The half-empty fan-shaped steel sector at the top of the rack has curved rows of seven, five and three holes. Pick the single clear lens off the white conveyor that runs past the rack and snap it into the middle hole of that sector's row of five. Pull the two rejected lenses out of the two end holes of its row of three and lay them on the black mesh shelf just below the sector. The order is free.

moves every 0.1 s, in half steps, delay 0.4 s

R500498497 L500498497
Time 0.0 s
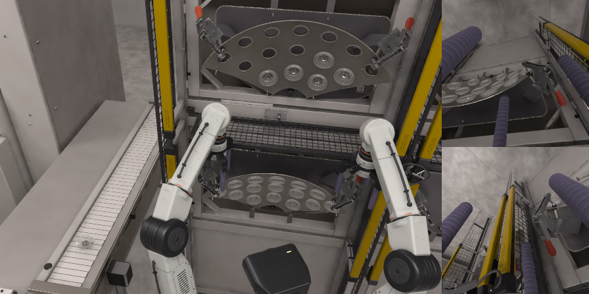C536 R621721485500600500401500516116e630708401 L502721504500600500401500516116e467708427

hold
L500500497
R500500497e511496503 Le490496504
Re517492500
Re518490501 Le483490506
Re520490500 Le482490507
Re523488500 Le479488507
Re524486499 Le476486507
R499500499e524484499 Le476484507
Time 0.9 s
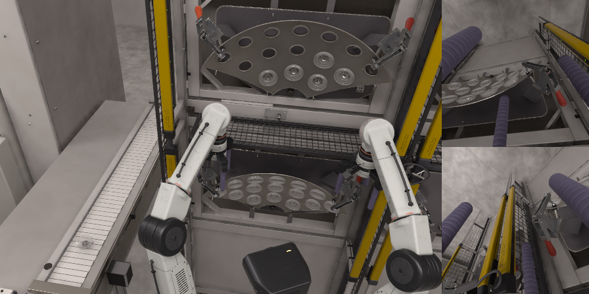C536 R621721485500600500401500516116e633707401 L502721504500600500401500516116e464707427

Re527482499 Le476482507
Re528480500 L500500497e473480507
Re530478499 Le472478509
Re528478500 Le473478507
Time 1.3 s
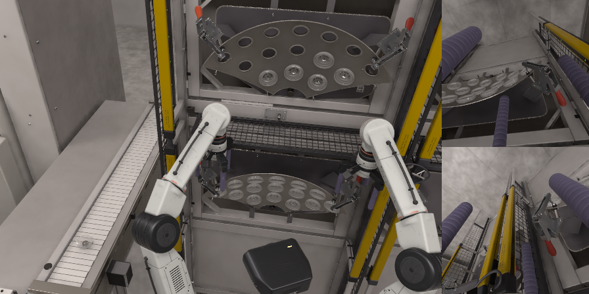C536 R621721485500600500401500516116e638703400 L502721504500600500401500516116e459703428

Re528476500 Le475476509
Re528474500 Le473474510
Re528474500 Le473474510
Re527474501 Le475474509
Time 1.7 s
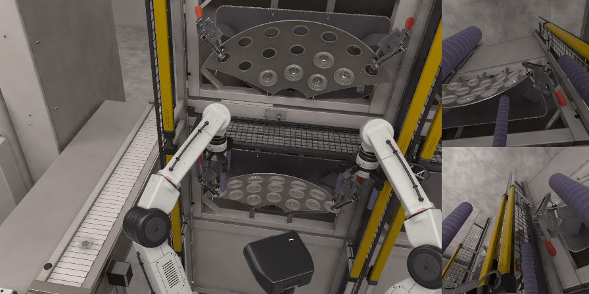C536 R621721485500600500401500516116e644698399 L502721504500600500401500516116e453698429

Re527474501 Le477474509
Re525474503 Le479474510
Re524474501 Le479474510
Re523474503 Le480474511
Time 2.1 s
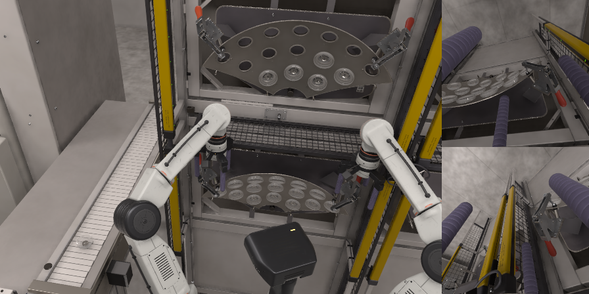C536 R621721485500600500401500516116e650692398 L502721504500600500401500516116e446692430

Re521474504 Le480476511
Re521476504 Le482476510
Re521476504 Le483476511
Re518474504 Le484474510
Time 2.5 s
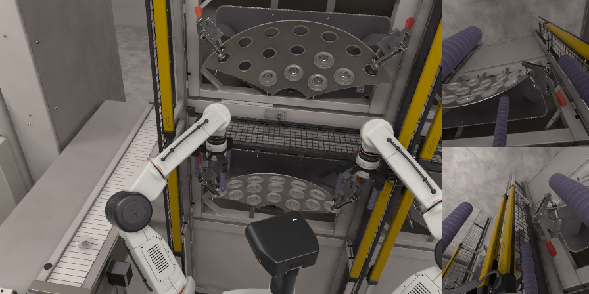C536 R621721485500600500401500516116e655686398 L502721504500600500401500516116e441686432

Re518474504 Le484474510
Re518476507 Le484476513
Re518476507 Le486476511
Re517476506 Le486474511
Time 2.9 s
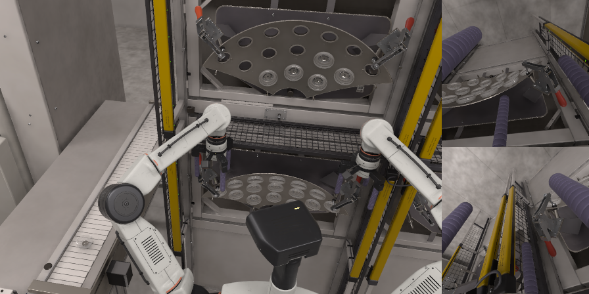C536 R621721485500600500401500516116e660681398 L502721504500600500401500516116e437681433

Re517474506 Le487474513
Re516474507 Le487474513
Re516476507 Le487476513
Re514478508 Le490478513
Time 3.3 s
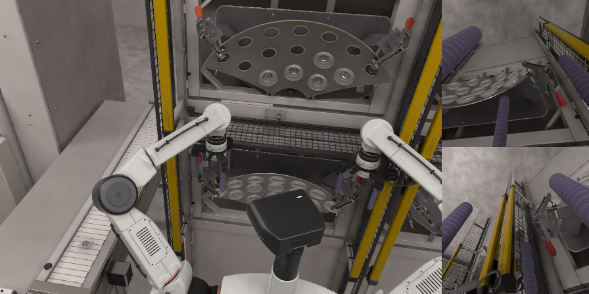C536 R621721485500600500401500516116e664675399 L502721504500600500401500516116e434675435

R500496497e511480508 L500496497e493480510
Re508484506 Le494482508
Re507486507 Le494486508
Re506488506 Le497488508
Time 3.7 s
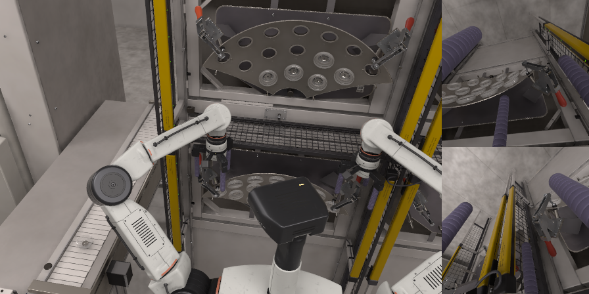C536 R621721485500600500401500516116e667670399 L502721504500600500401500516116e430670437

Re503490506 Le499490507
Re503492506 Le499492507
hold
L500496497
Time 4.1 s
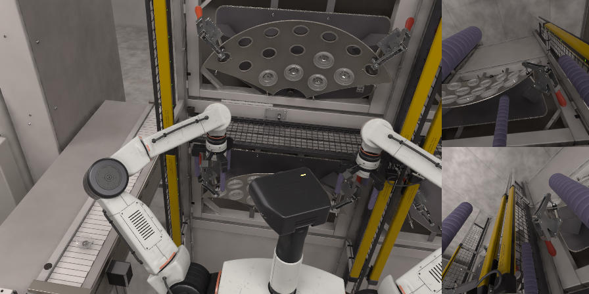C536 R621721485500600500401500516116e669666400 L502721504500600500401500516116e429666438

Re500496503 Le501496504
hold
hold
hold
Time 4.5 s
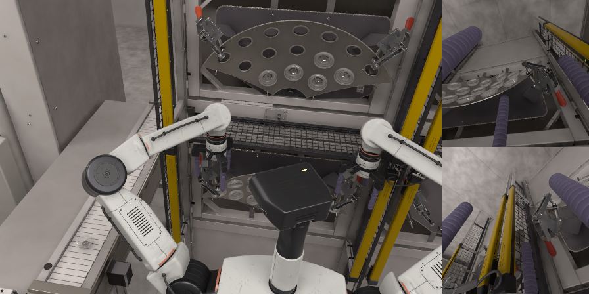C536 R621721485500600500401500516116e670665400 L502721504500600500401500516116e428665438

hold
L499514484501506499500e482522507
L497534469506512497500e459546510
L491556455507516496500e445560502
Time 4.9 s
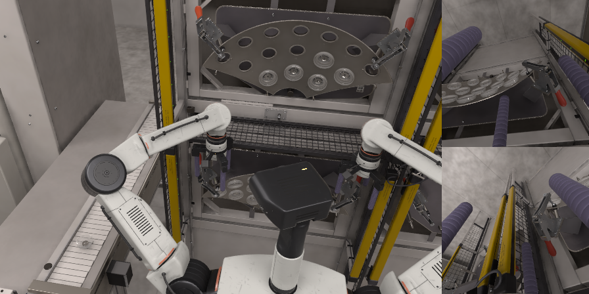C536 R621721485500600500401500516116e670665400 L502721504500600500401500516116e428665439

L489572446506520494500e442566493
L484586448504522493500e441576492
L480592458504520493500e443584492
L476598470503516494500e448586490
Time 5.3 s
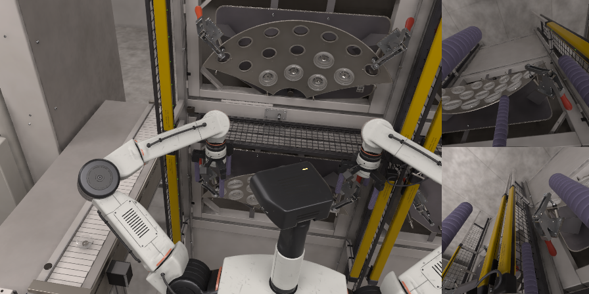C536 R621721485500600500401500516116e670665400 L501731497502600504403501525116e420673439

L472600480500514494500e453590490
L467598490500510494500
L465600499500506494500
L463598506499504496500
